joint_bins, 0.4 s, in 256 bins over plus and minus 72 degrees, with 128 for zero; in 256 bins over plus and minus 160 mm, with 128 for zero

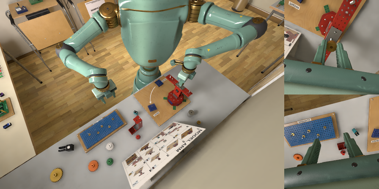R joints 72 55 -66 108 122 -122 59, 446 -282 232, 0 0 -100, -55 84 0, 53. L joints 108 40 -110 123 119 -89 154, 375 151 237, 0 -1 -100, -74 68 0, 22. Torso joints 389. Base. Camera 821 -110 913, -49 2 -87, 7 100 -1

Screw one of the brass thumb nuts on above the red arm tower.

128 128 128 128 128 128 128 123 127 127 128 128 127 129 129 1 128 128 128 128
